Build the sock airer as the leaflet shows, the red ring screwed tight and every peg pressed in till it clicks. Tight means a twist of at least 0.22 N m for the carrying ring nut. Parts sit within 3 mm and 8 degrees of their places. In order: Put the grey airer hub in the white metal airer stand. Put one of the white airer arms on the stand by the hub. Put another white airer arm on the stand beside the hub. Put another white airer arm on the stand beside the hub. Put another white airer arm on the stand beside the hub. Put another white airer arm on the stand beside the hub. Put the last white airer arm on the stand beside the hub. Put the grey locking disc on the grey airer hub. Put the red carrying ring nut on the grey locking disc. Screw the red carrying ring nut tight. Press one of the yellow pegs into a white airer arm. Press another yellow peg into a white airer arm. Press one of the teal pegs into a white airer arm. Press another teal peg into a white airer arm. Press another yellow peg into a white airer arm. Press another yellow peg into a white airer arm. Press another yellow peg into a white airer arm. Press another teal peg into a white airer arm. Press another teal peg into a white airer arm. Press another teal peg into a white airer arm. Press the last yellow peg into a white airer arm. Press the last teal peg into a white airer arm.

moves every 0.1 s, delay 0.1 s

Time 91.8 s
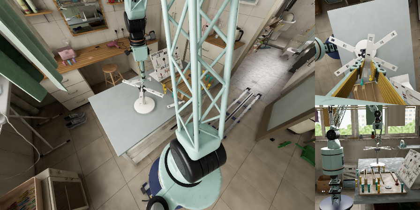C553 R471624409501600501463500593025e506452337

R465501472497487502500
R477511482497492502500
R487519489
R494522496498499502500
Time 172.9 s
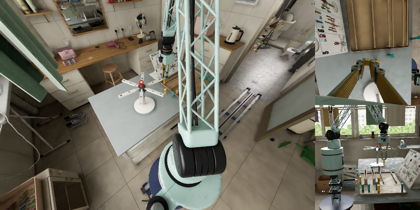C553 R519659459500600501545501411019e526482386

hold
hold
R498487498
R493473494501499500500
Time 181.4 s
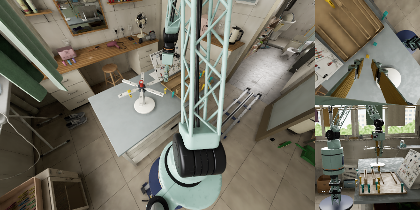C553 R522653445500600499483499402034e528473377

R500539500
R500530499
R500520499
R500509500
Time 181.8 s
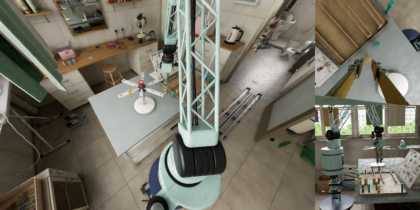C553 R522670445500600500483499401034e527482387

hold
hold
hold
hold
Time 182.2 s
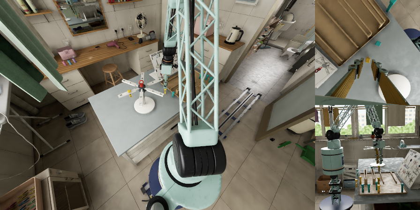C553 R521672445500600500483500401034e526484389

R501509500500502500500
R501518499500503500500
R501520500
R501515499
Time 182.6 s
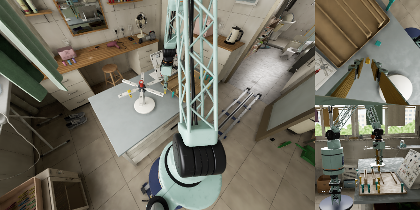C553 R522676445500600500480500402034e526486391

R500508500500500500500
hold
hold
R500500500500500500466
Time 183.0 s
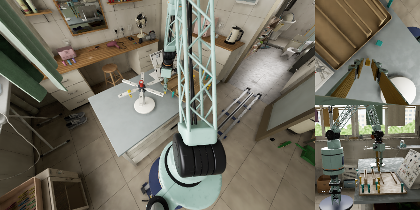C553 R522680445500600500480500402034e526489394

hold
hold
hold
hold
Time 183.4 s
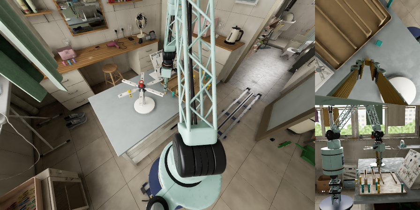C553 R522680445500600500480500402020e526489394

hold
hold
hold
R500487500
R500472500
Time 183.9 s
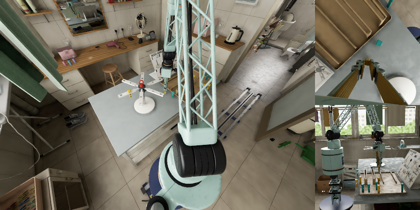C553 R522680445500600500480500402019e526489394

R500459499
R500457500
R500465499
R500477500
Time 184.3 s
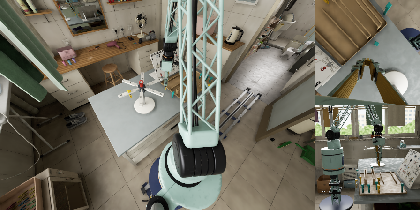C553 R522662445500600501480501402019e527479384

R500490501
hold
hold
hold
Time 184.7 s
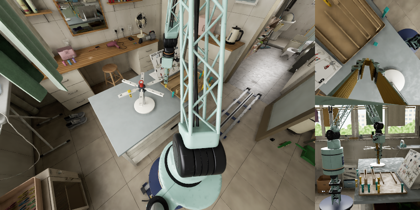C553 R522658445500600500480500402019e527475380

R500488499
R500473500
R500456499
R499447499
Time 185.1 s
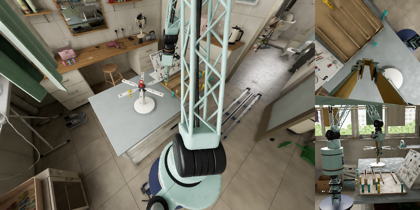C553 R522650445500600500480500402019e528472376

R497441495
R494440489
R487447477499503500500
R481456465499505500500
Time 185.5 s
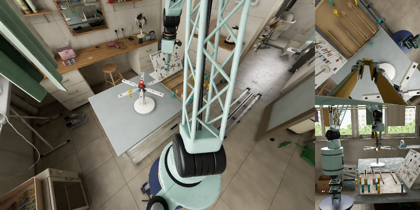C553 R520624441500600501479501402019e529460358

R475469455499507500500
R472481449498509500500
R470491445497509500500
R470497444497509501500
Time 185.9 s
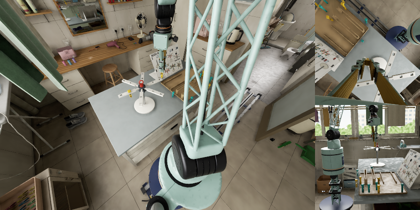C553 R511613424501600503469503405019e525449335

R471499447497508502500
R474500452497507502500
R480506464497505502500
R486513476497504502500
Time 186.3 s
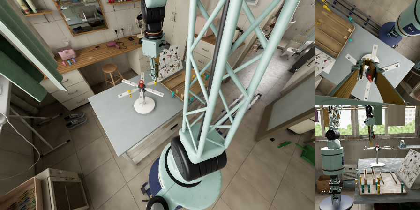C553 R498612401502600503458503409019e522443319

R493517488
R498516495
R500509499
R500503499
